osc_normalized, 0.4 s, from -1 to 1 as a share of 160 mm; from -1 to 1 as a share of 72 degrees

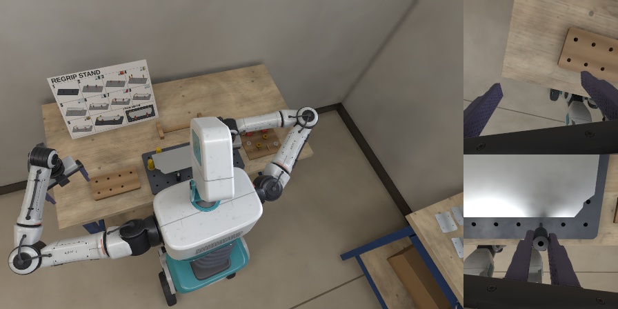R 313 -195 96, 0 0 -100, -19 -98 0, 23. L 354 422 169, 1 0 -100, 35 -94 0, 128. Base. Camera -234 197 1328, 39 -32 -87, -40 -90 15

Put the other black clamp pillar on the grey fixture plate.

[0.001, -0.001, -0.060, 0.000, 0.000, 0.000, 1.00, 0.000, 0.000, 0.000, 0.000, 0.000, 0.000, -1.00, 0.000, 0.000, 0.000]
